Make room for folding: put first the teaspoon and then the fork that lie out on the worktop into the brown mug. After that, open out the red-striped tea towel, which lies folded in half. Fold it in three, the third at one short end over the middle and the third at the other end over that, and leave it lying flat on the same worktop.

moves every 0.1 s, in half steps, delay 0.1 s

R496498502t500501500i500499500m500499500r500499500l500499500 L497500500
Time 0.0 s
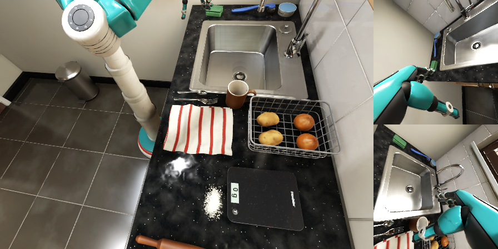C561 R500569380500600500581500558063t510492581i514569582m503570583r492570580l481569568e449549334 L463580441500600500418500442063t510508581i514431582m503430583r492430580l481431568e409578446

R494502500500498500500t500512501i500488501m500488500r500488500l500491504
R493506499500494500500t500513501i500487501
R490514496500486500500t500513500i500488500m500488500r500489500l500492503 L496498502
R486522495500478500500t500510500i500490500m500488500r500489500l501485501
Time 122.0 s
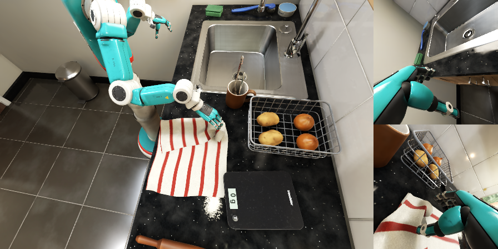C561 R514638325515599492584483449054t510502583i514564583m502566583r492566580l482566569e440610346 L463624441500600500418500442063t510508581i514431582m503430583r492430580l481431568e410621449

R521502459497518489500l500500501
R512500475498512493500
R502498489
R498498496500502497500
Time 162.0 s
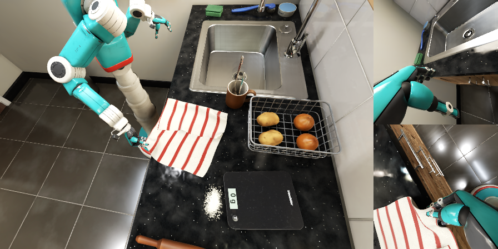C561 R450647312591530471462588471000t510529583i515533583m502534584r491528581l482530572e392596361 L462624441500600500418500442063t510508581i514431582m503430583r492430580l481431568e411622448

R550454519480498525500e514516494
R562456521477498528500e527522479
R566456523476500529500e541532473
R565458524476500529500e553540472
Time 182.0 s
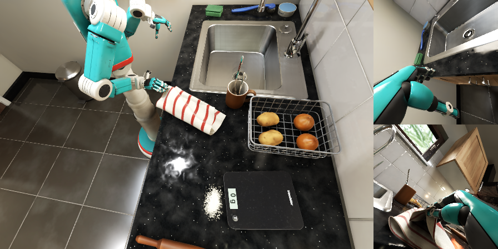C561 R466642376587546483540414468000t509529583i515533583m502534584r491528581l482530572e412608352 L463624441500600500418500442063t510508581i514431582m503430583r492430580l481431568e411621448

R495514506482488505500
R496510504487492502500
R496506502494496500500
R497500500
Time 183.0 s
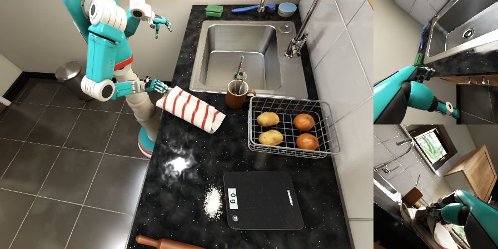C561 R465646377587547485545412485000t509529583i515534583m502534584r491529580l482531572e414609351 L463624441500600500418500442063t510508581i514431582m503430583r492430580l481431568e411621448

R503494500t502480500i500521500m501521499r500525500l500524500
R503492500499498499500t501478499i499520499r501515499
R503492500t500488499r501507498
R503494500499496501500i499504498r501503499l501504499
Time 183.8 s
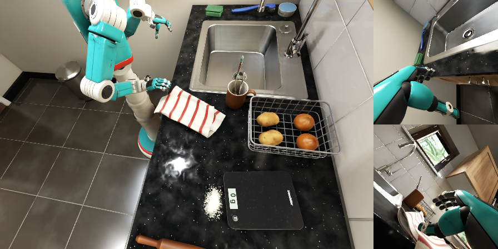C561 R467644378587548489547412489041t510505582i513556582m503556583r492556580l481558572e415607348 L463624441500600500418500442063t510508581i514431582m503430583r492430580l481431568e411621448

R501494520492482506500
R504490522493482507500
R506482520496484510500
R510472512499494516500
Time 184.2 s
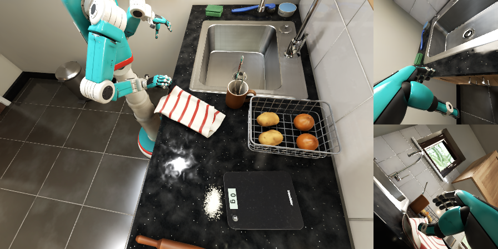C561 R468643381586551496551414498041t510505582i513556582m503556583r492556580l481558572e416606346 L463624441500600500418500442063t510508581i514431582m503430583r492430580l481431568e411621448

R517462505504504520500
R527462495507512522500
R535468483507518525500
R544476470507520528500e513486482
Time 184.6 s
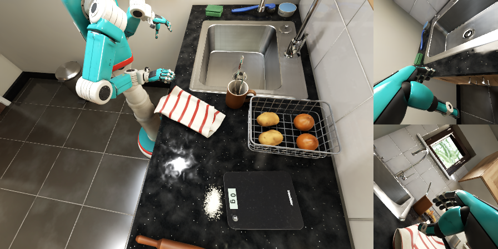C561 R473636382576565495564424495041t510505582i513556582m503556583r492556580l481558572e417601342 L463624441500600500418500442063t510508581i514431582m503430583r492430580l481431568e410621448

R549482461508520529500e525486479
R551484460510522531500e530490482
R551486460510522531500e535492483
R551488460510522531500e543492483
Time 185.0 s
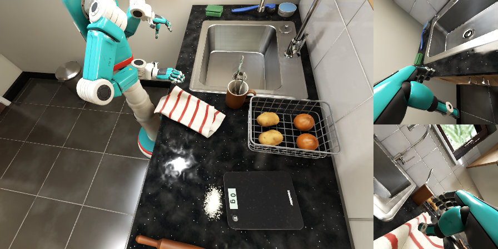C561 R484632374559580489577440479041t510505582i513556582m503556583r492556580l481558572e423599338 L463624441500600500418500442063t510508581i514431582m503430583r492430580l481431568e411621448

R551490457510522531500e549490482
R551496457510520531500e550490487
R549504455508520529500e551490489
R549512453510520528500e551490492
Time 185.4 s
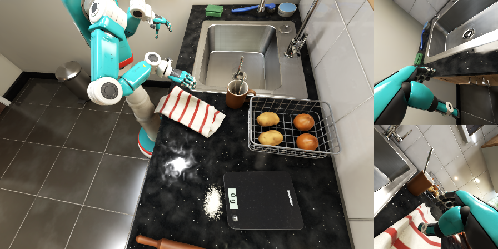C561 R495632365538592488584460464041t510505582i513556582m503556583r492556580l481558572e433596335 L463624441500600500418500442063t510508581i514431582m503430583r492430580l481431568e410621448

R550518451508520527500
R552520450508518527500
R552520450508518527500
R548520451508518527500
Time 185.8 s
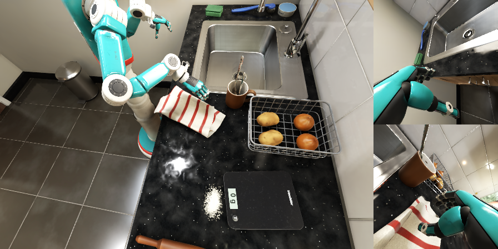C561 R506636354517598490585480451041t510505582i513556582m503556583r492556580l481558572e443595335 L463624441500600500418500442063t510508581i514431582m503430583r492430580l481431568e411622448

R543518456508516524500e555484505
R534512466506512517500
R522506479502508510500
R507502490500504506500
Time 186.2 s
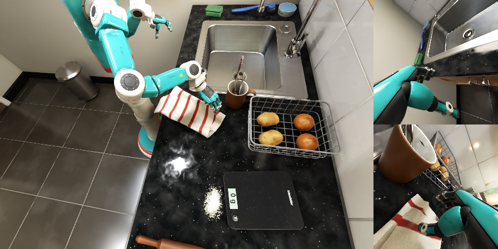C561 R514639346502600494581495441041t510505582i513556582m503556583r492556580l481558572e452592336 L463624441500600500418500442063t510508581i514431582m503430583r492430580l481431568e410622449

hold
hold
R497498500
hold
R499498501500496500500
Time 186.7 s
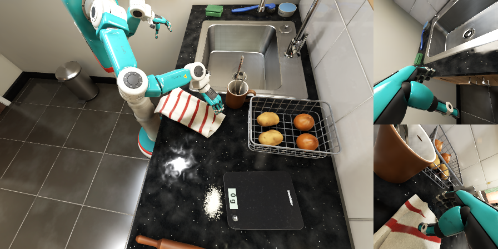C561 R515640345500600494580496441041t510505582i513556582m503556583r492556580l481558572e453592336 L463624441500600500418500442063t510508581i514431582m503430583r492430580l481431568e410622449

R497498503501490501500
R496498504502480504500
R495500506503472508500
R496500507502466510500
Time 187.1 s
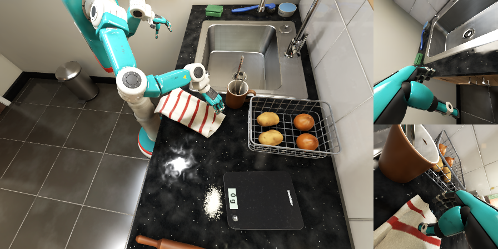C561 R515640346497600495588500452041t510505582i513556582m503556583r492556580l481558572e452591335 L463624441500600500418500442063t510508581i514431582m503430583r492430580l481431568e410622449

R496500507502464510500
R496500507503462511500
R496500507503462511500
R497500506503464508500e501494499
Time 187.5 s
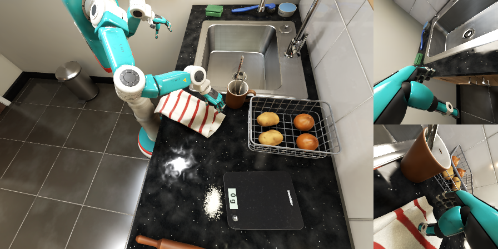C561 R515640347491599495596507474041t510505582i513556582m503556583r492556580l481558572e452589334 L463624441500600500418500442063t510508581i514431582m503430583r492430580l481431568e410622449

R496500507503464508500
R496500507503464511500e506502503
R496500507503464511500e510502504
R496500507502464510500
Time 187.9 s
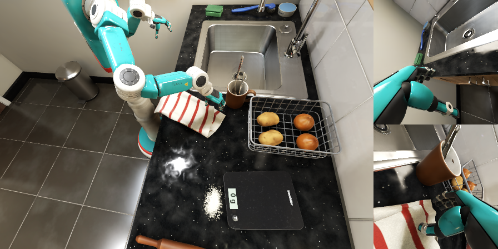C561 R514641349484599494599516503041t510505582i513556582m503556583r492556580l481558572e453588334 L463624441500600500418500442063t510508581i514431582m503430583r492430580l481431568e410622449

R496500507502464510500
R496500507503464511500
R495500509503462511500
R496498507503466508500
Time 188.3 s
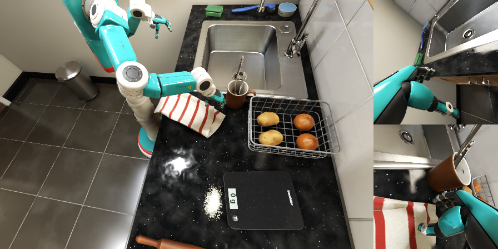C561 R514641350479597491593523529041t510505582i513556582m503556583r492556580l481558572e456586334 L463624441500600500418500442063t510508581i514431582m503430583r492430580l481431568e410622449

R497498506503474506500
R496498504502484504500
hold
hold
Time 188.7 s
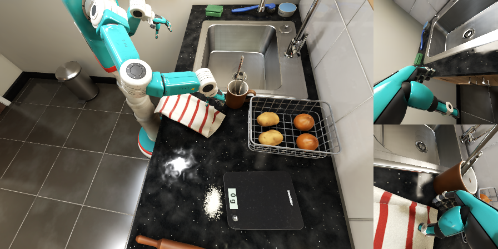C561 R514641351477597489587525541041t510505582i513556582m503556583r492556580l481558572e458585335 L463624441500600500418500442063t510508581i514431582m503430583r492430580l481431568e410622449

hold
hold
hold
R494498500
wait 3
R494500500500508500500
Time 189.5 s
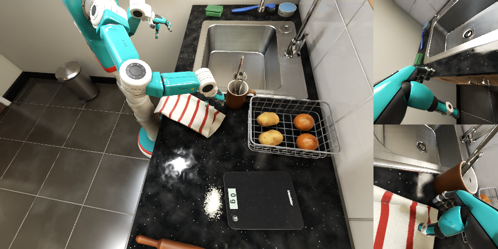C561 R514641351477597489587525541041t510505582i513556582m503556583r492556580l481558572e458585335 L463624441500600500418500442063t510508581i514431582m503430583r492430580l481431568e410622449

R493504496500516500500
R488510492500524500500
R487514491500528500500
R488518492500524500500
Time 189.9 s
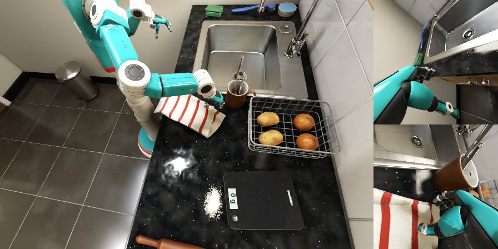C561 R512644349475597493593526527041t510505582i513556582m503556583r492556580l481558572e456586335 L463624441500600500418500442063t510508581i514431582m503430583r492430580l481431568e410622449

R490520496499514499500
R489516500499506499500
R486508501500502500500
R482502499
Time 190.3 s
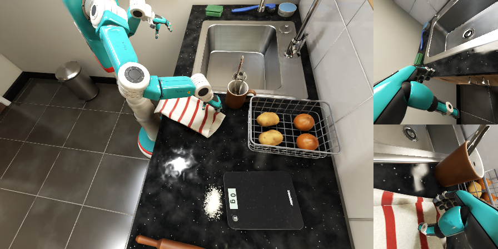C561 R511647349475597494594526521041t510505582i513556582m503556583r492556580l481558572e455588335 L463624441500600500418500442063t510508581i514431582m503430583r492430580l481431568e410622449

R480500501
R482498502
R486496501
hold
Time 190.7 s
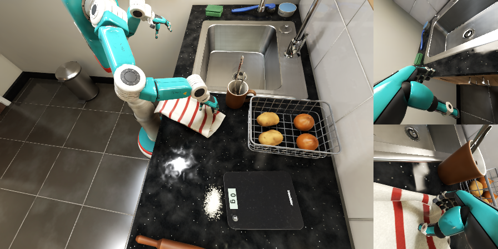C561 R508647349475597494594525521041t510505582i513556582m503556583r492556580l481558572e452588334 L463624441500600500418500442063t510508581i514431582m503430583r492430580l481431568e410622449

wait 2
R499500501t500505500i500495500m500495500r500495500l500496500
R501500501
R503500503i500495500m500495500r500495500
R503500503t500504500i501495500m500495500r500495500l500497499
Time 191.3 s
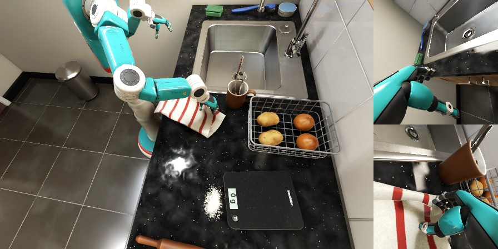C561 R508647349475597494594526521033t510509582i513552582m503552583r492552580l482554572e453588334 L463624441500600500418500442063t510508581i514431582m503430583r492430580l481431568e410622449

R503500503t500504500m500495500r500495500l500496500
R503498503t500504500i500496500m500495500r500495500l500496500
R503498503t500505500i500496500m500495500r500495500l500495500
R504500501t500505500i500496500m500495500r500495500l500495500
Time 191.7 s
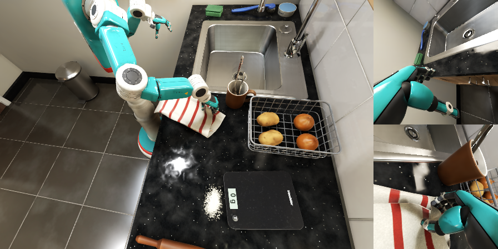C561 R509648349475597494594526521024t510513582i514547582m503547583r492547580l481551572e454588334 L463624441500600500418500442063t510508581i514431582m503430583r492430580l481431568e410622449

R504500501t500505500i500496500m500495500r500495500l500495500
R503500503t500505500i500496500m500495500r500495500l500495500
R503500503t500505500i500496500m500495500r500495500l500495500
R503500503t500506500i500496500m500495500r500495500l500494500
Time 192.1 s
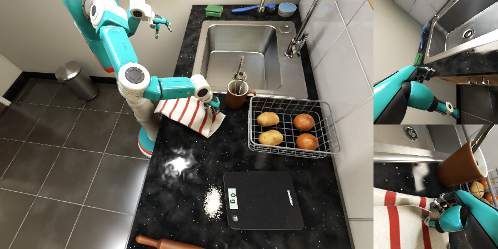C561 R511648350475597494594525521013t510519582i514542583m503540583r492540580l481544572e456588335 L463624441500600500418500442063t510508581i514431582m503430583r492430580l481431568e410622449

R503500503t500506500i500495500m500495500r500495500l501494500
R503498503t500506500i500495500m500495500r500495500l501494500
Rt500507500i500495500m500495500r500494500l500494500
Rt500508500i500494500m500494500r500494500l500495500
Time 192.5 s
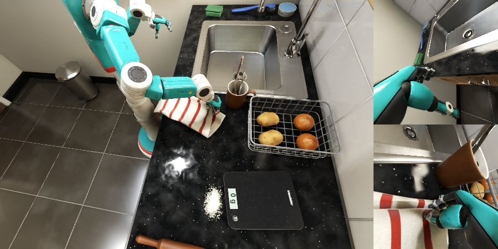C561 R512649350475597495594526521004t510523583i514538583m503535583r492535581l482538572e457588336 L463624441500600500418500442063t510508581i514431582m503430583r492430580l481431568e410622449

R497498500t500508498i500494499m500494499r500495500l500495500
Rt500509498i500493498l501496500
Ri499495498m500497498
Rt501515496i499495498m500496497
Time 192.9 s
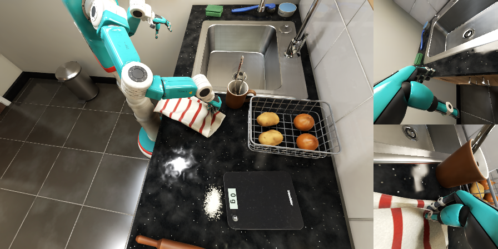C561 R512649350475597494594526521000t509524584i515534583m503533584r492529581l482531573e457588336 L463624441500600500418500442063t510508581i514431582m503430583r492430580l481431568e410622449

Rt502520493i498493497m501494496
hold
Rm501493497
hold
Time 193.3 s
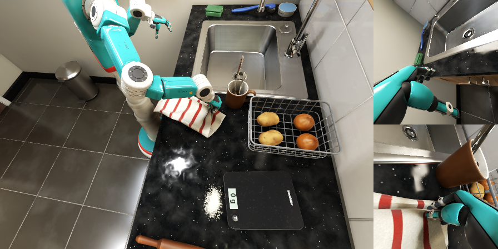C561 R512649350475597494594526521000t510526583i513535583m503534584r492528581l482530572e457588336 L463624441500600500418500442063t510508581i514431582m503430583r492430580l481431568e410622449

hold
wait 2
R497490500500502500500
R497482500500506500500
R499472499500510500500
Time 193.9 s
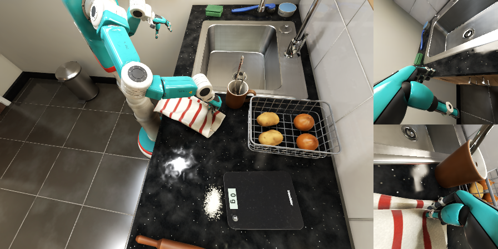C561 R513648350475597495595526520000t509526583i513535583m503534585r492528581l482530572e457588335 L463624441500600500418500442063t510508581i514431582m503430583r492430580l481431568e410622449

R501464496500514500500
R504462493500518500500
R509464490500520500500
R515472489500522500500
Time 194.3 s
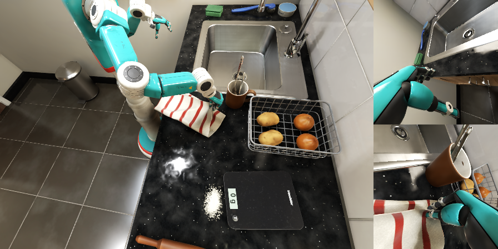C561 R514640348474597498596526507000t509526583i513535583m503534585r492528581l482530572e456586335 L463624441500600500418500442063t510508581i514431582m503430583r492430580l481431568e410622449

R518480489500522500500
R519490488499522499500
R518498489499522499500
R512500492500516500500
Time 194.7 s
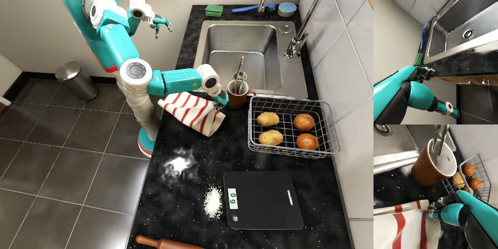C561 R519638346474597502596526492000t509526583i513535583m503534585r492528581l482530572e460585336 L463624441500600500418500442063t510508581i514431582m503430583r492430580l481431568e410622449

R507500495500510500500
R501498499
hold
hold
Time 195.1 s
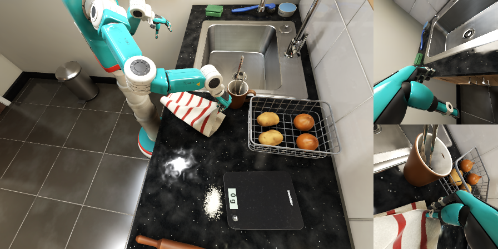C561 R520638345474597503596526487000t509526583i513535583m503534585r492528581l482530572e461584336 L463624441500600500418500442063t510508581i514431582m503430583r492430580l481431568e410622449

R496498502
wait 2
R497502500501504499500
R497508500501510499500
R497518500500516497500
R497524500499518499500
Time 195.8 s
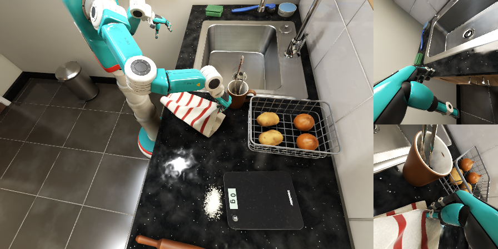C561 R521640345475597505595525483000t509526583i513535583m503534585r492528581l482530572e462585337 L463624441500600500418500442063t510508581i514431582m503430583r492430580l481431568e410622449

R497526497499518499500
R497524497500516497500e514498508
R499520499500512497500
R497516500500510500500
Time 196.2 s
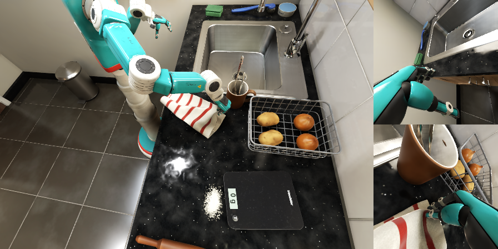C561 R521646345477597507593524471000t509526583i513535583m503534585r492528581l482530572e464585338 L463623441500600500418500442063t510508581i514431582m503430583r492430580l481431568e410621449

R496512499500506500500
R494508500500504500500
hold
hold
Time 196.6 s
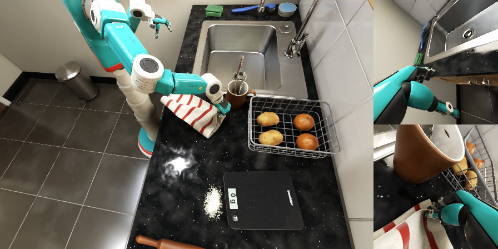C561 R521648345477597508591524468000t509526583i513535583m503534585r492528581l482530572e464586339 L463624441500600500418500442063t510508581i514431582m503430583r492430580l481431568e410621449

hold
R497498500
Rt502514495i500495498m500496497r499503501l499502501
Rt501498500i501508501m499509500r498516503l496514502
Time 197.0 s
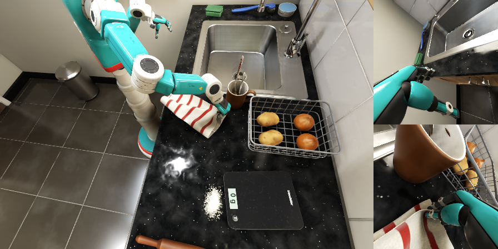C561 R521648345477597508591524467000t509526583i513535583m503535585r492529581l482531573e465586339 L463624441500600500418500442063t510508581i514431582m503430583r492430580l481431568e410621449

Rt501479500i501521501m499524500r497530501l497528500
Rt501472499i500528499m500525499r500529499l500528498
Rt500474498l502519497
Rt500486498m501510498r503508498l502510497
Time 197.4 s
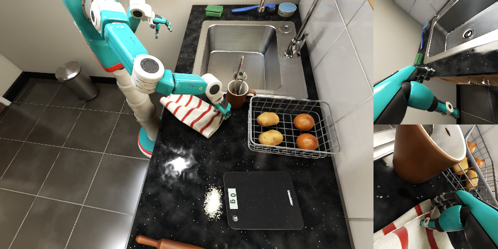C561 R521649345477597508591524467041t510507584i514557584m502557584r490557582l480557573e465586339 L463624441500600500418500442063t510508581i514431582m503430583r492430580l481431568e410621449

Rr502505499l501506498
Rr501503499l501504498
hold
hold
